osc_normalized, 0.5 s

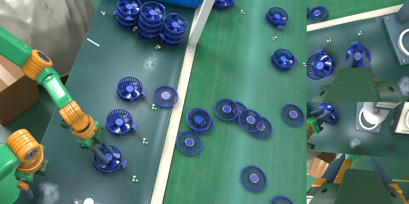R 378 -150 211, 0 0 -100, 0 -100 0, 80. L 528 20 56, 51 -9 -85, -14 -99 2, 25. Camera 597 -404 1198, 2 50 -87, 96 22 15

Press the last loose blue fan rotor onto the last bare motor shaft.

[0.000, 0.000, 0.000, 0.000, 0.000, 0.000, -1.00, -0.004, 0.002, -0.109, 0.000, 0.000, 0.000, 1.00]
